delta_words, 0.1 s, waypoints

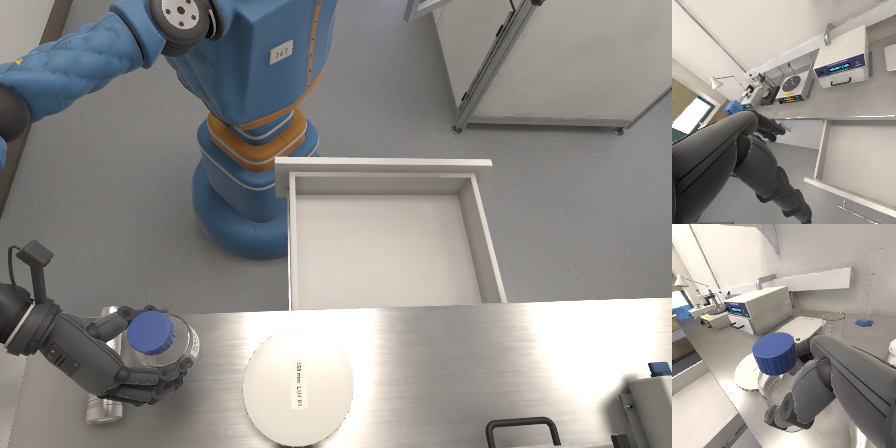R -157 579 106, 65 67 36, 48 0 -88, 60, tips 16 8 124, 27 83 125, 6 87 125, -16 83 121. L 253 299 534, 0 100 0, -75 0 66, 96, tips 17 13 122, 29 -106 123, 6 -107 125, -18 -107 121. Camera 1604, 10 89 45, 99 -11 0

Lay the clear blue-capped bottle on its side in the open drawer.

R right 20 away 10 close 14t503528496i499483498m500490499r500496500 L right 0 tipaway 0
